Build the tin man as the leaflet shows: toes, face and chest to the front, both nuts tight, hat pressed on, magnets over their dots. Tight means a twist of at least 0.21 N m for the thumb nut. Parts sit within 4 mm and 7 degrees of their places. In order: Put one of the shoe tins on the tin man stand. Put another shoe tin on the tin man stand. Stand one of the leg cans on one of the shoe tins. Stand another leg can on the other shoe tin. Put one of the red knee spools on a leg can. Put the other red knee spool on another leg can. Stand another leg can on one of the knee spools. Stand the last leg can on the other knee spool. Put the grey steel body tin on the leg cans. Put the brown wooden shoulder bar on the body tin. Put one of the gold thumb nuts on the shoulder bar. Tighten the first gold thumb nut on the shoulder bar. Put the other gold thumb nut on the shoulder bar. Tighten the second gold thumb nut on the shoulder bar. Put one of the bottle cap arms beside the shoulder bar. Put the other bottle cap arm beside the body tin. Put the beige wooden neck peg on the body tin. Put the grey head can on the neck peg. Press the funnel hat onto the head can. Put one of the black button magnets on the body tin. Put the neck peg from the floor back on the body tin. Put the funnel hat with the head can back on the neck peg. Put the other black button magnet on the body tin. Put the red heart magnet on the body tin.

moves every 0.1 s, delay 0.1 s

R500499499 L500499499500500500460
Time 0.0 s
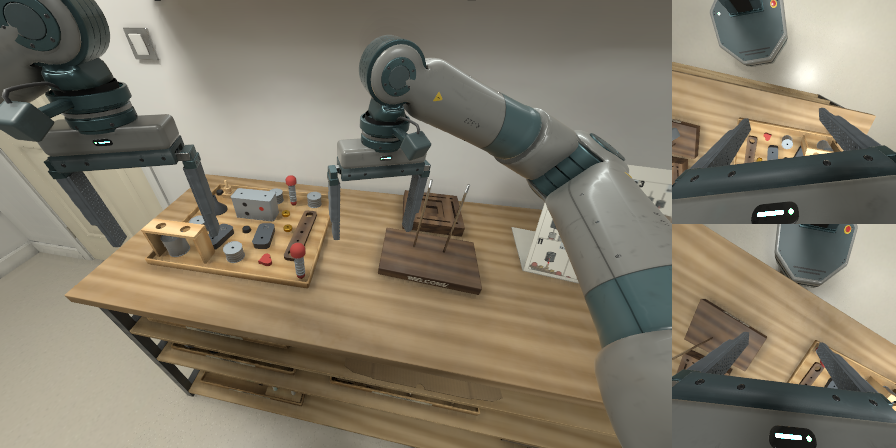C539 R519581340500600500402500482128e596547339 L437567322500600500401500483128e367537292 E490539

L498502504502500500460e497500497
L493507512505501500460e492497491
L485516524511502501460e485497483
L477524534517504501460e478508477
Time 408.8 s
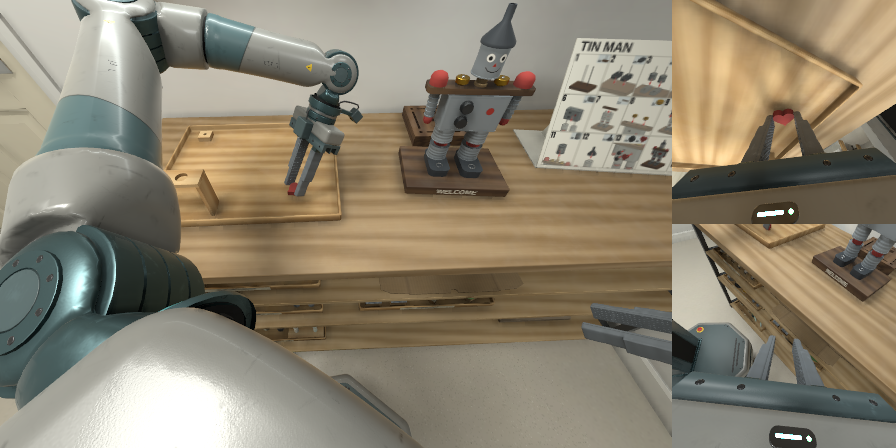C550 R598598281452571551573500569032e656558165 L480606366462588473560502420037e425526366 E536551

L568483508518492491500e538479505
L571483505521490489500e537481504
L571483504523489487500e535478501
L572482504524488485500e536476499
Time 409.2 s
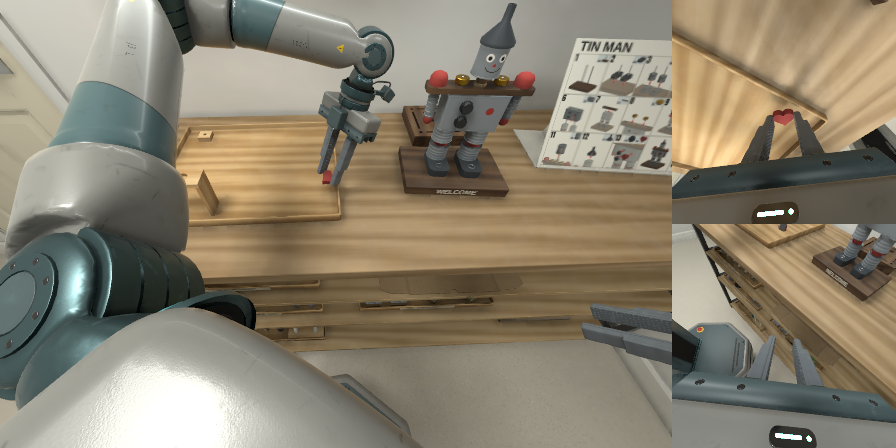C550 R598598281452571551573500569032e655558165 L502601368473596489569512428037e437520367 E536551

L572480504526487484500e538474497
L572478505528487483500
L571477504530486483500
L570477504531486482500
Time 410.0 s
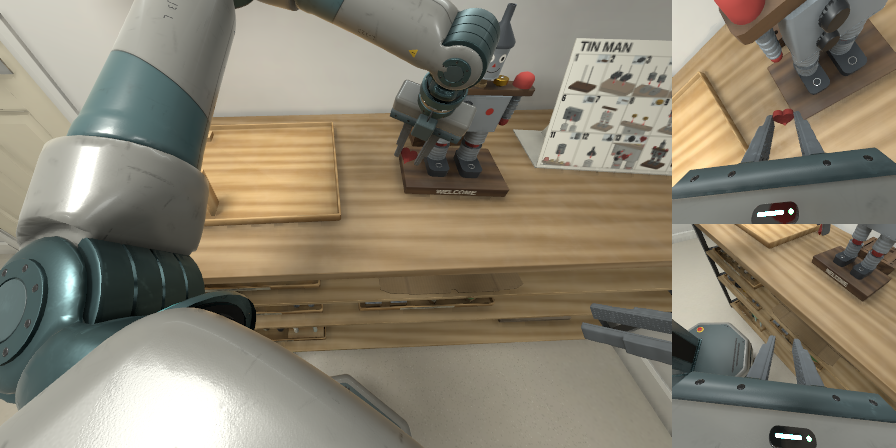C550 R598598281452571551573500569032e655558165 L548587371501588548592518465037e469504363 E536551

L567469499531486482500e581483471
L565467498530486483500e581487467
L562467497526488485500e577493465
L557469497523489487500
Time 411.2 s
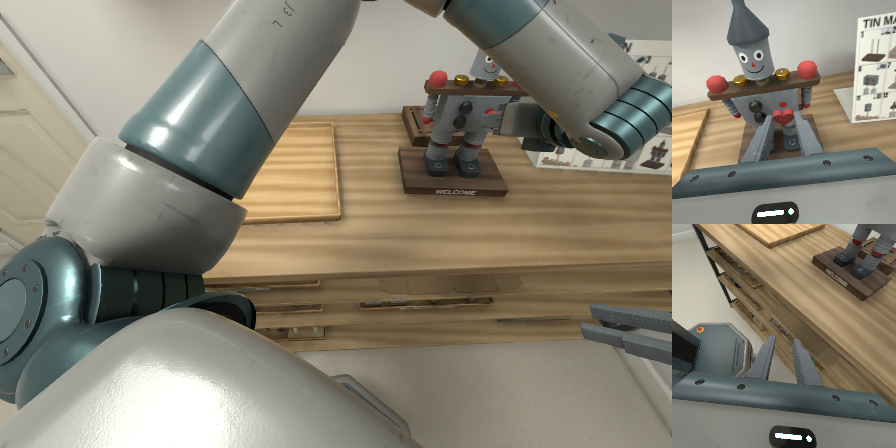C550 R597598281451571552573500569032e655558165 L583569374504550586600500495037e509499345 E536551

L499499500
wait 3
L498499500
hold
hold
L498499500500500500509
hold
L498499500500500500509
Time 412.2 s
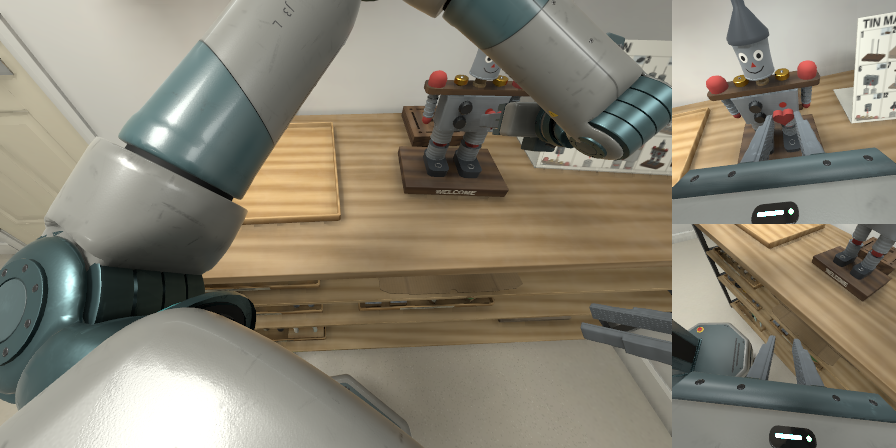C550 R597598281451571551573500569032e655558165 L583569374504550586600500495038e509499345 E536551

L498499500500500500509
L499499500500500500509
L499499499500500500509
hold
L499499499500500499509
hold
L498499500
hold
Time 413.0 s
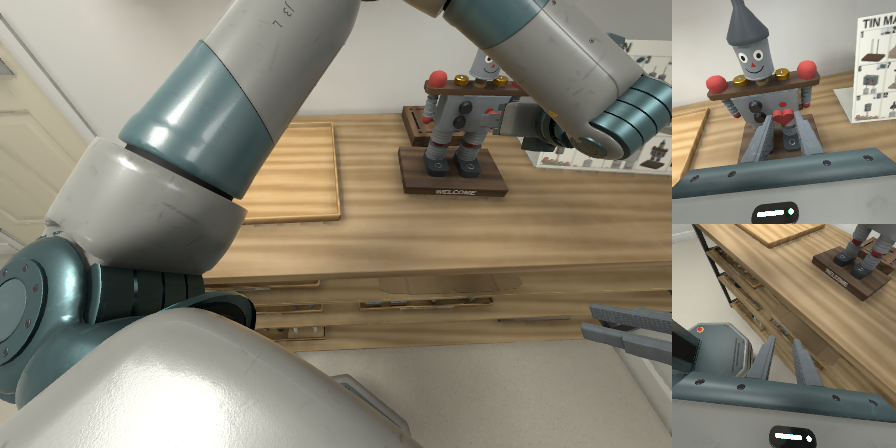C550 R597598281451571551573500569032e655558165 L583569374504550586600500495038e509499345 E536551

hold
L499499508
L500498516
L500499519
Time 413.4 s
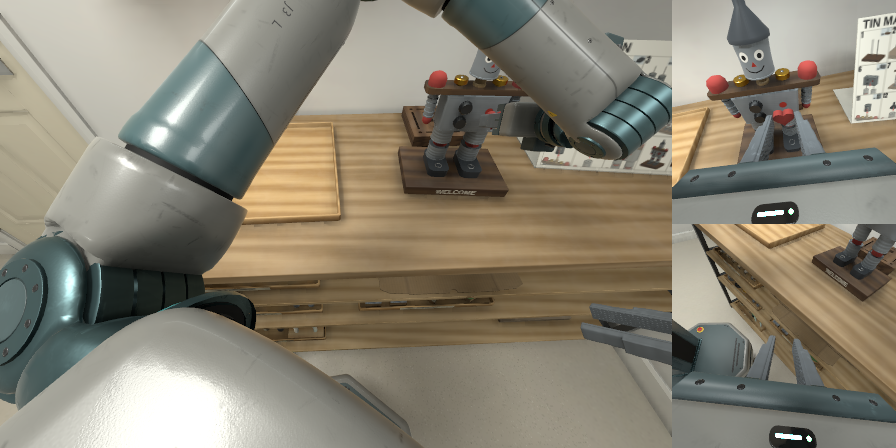C550 R597598282451571552573500569032e655558166 L583569375505550586600500495038e509500346 E536551

L500499517
L500499512501500500500
L499499509
L499499505
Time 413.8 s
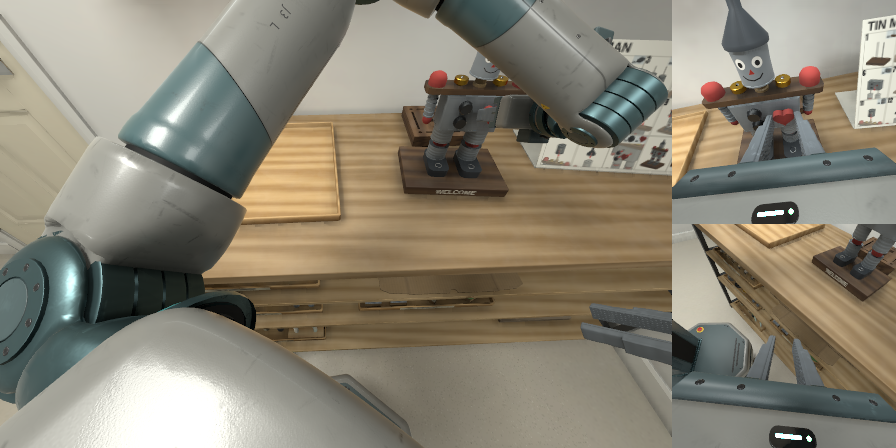C550 R598598281452571551573500569032e655558165 L584569380504550586600500495038e508500347 E536551

L499499503500500500514
L499499501500500500510
hold
hold
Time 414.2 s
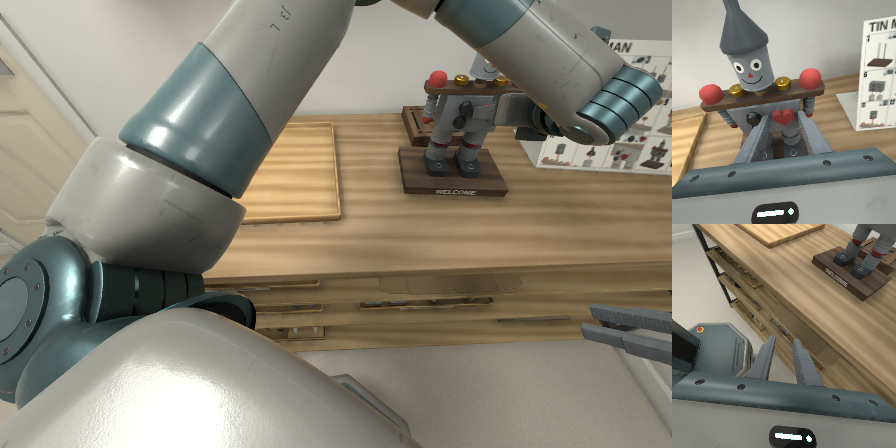C550 R598598281452571552573500569032e655558165 L584569381504550586600500495049e507501347 E536551

hold
hold
L498499492
L497499484e506497494
L497501475e509497492
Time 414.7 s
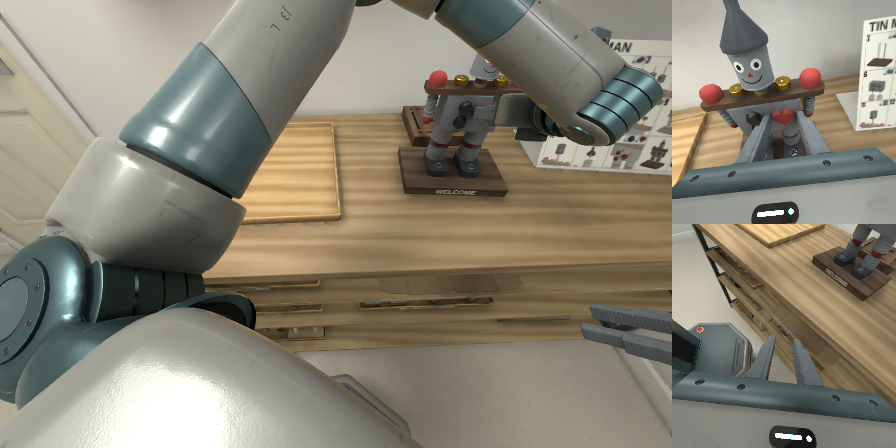C550 R598598281451571551573500569032e655558165 L584569379504550587600500495049e508500347 E536551

L497503471e511497491
L497509468e514502491
L497514468e517505491
L497517471
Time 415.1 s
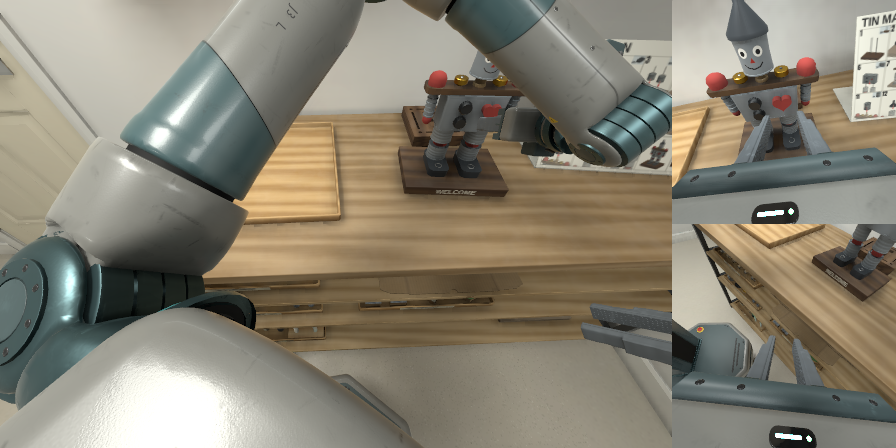C550 R598598281451571551573500569032e655558165 L583572370504550587600500495049e512500344 E536551

L497515477
L498512483
L498508488
L498505493
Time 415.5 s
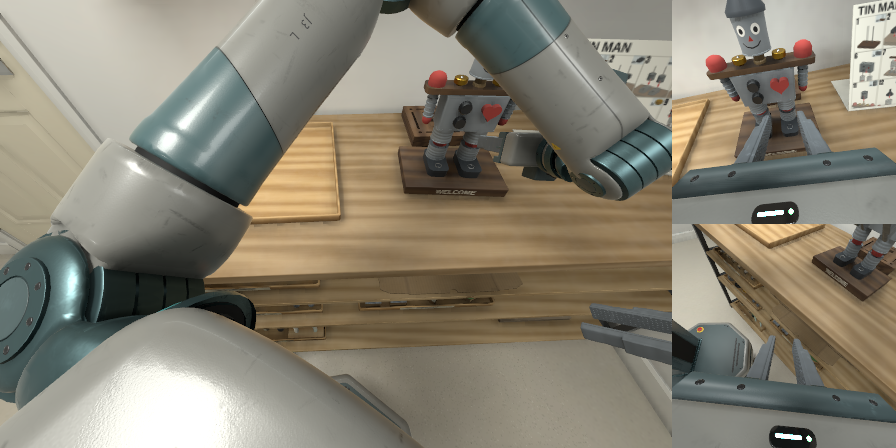C550 R597598282451571551573500569032e655558166 L583576364504550587600500495049e516502342 E536551

hold
hold
hold
hold
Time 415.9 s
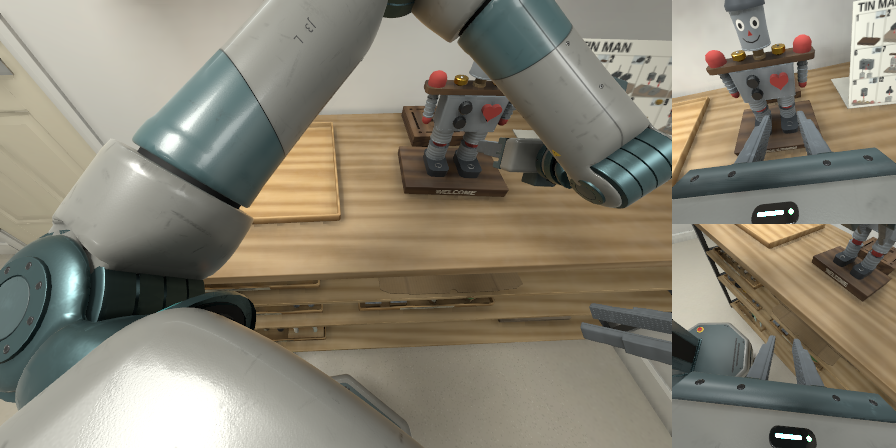C550 R597598282451571551573500569032e655558166 L583577363504550587600500495049e516502342 E536551

hold
hold
hold
hold
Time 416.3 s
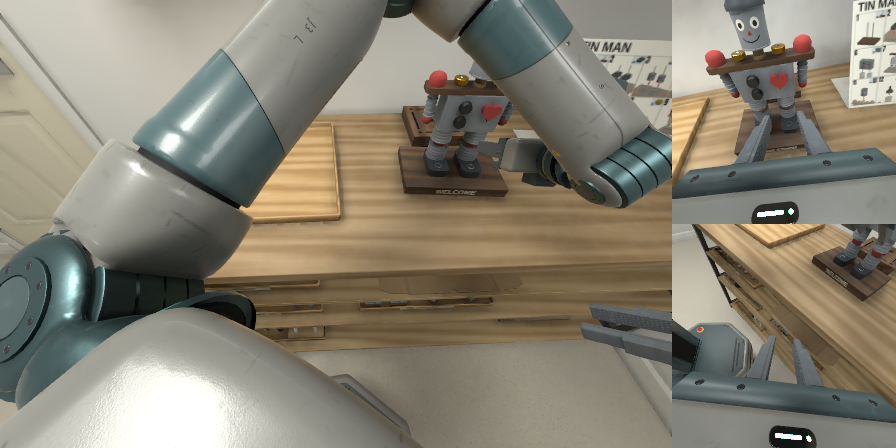C550 R597598282451571551573500569032e655558166 L583577363504550587600500495049e516502342 E536551

hold
hold
hold
hold
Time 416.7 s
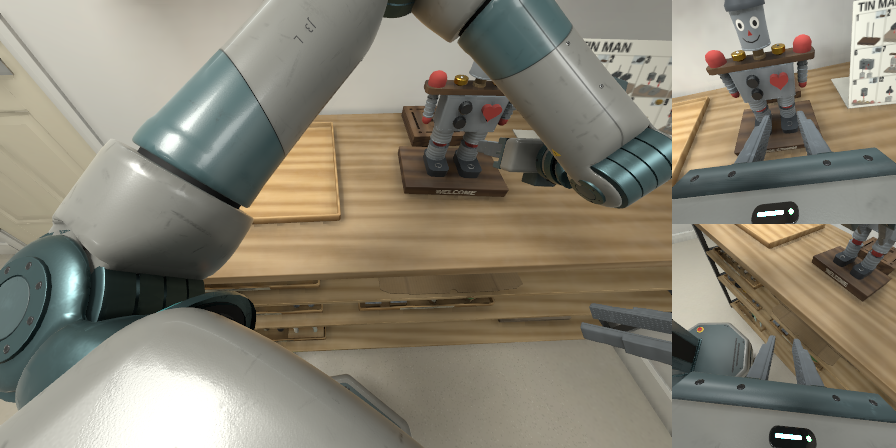C550 R597598282451571551573500569032e655558166 L583577363504550587600500495049e516502342 E536551

done
